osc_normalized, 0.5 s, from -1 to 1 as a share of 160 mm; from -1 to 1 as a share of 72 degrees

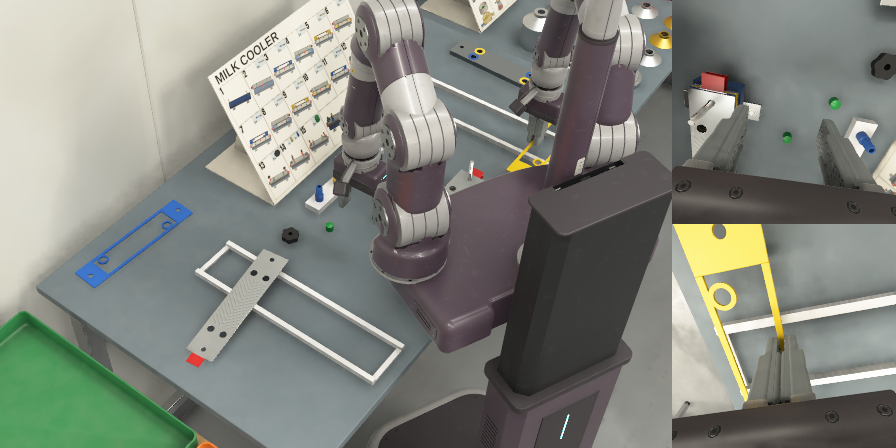R 345 -307 47, 0 0 -100, 90 43 0, 5. L 277 156 115, 0 -2 -100, 89 45 -1, 68. Base. Camera -832 794 1445, 60 -32 -73, -46 -89 0

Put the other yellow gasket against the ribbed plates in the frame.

[-0.251, 0.648, 0.307, 0.000, 0.000, 0.000, 1.00, 0.065, 0.806, -0.143, 0.003, -0.002, 0.024, -0.44, 0.000, 0.000, 0.000]
